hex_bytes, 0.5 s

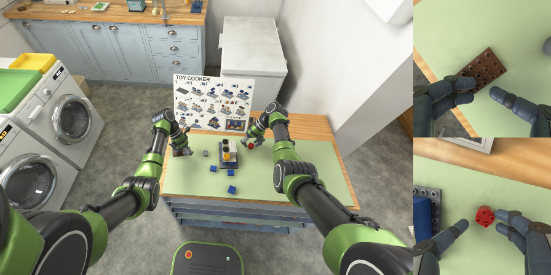R 234 836 526, 0 100 0, 97 0 26, 40, tips 0 -29 145, 12 28 147, -12 28 147. L -127 848 485, 0 100 0, 82 0 -57, 19, tips 0 18 130, 12 -17 130, -12 -18 131. Base. Camera 884, 0 83 56, 100 0 0

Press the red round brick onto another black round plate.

81081A8DC8088017E2AFF800800800800800800800800800800800800800800800D9D800800800800800800800800800800800800
